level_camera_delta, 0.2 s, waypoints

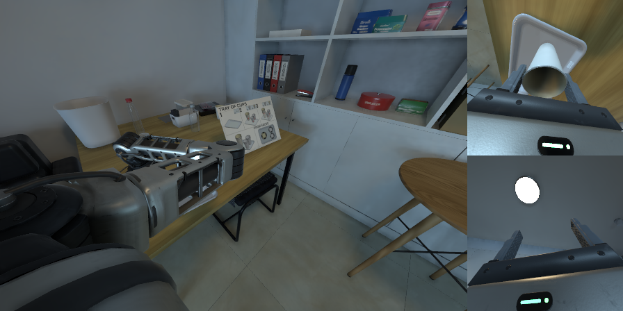R 361 -366 -316, 15 -97 17, 37 -10 -92, 97. L -267 435 410, 14 98 15, -69 -1 73, 72. Base. Head 38 35. Camera 536, 0 57 82, 100 0 0

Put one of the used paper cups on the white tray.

R500500500 L500504500500500500499 B500500500
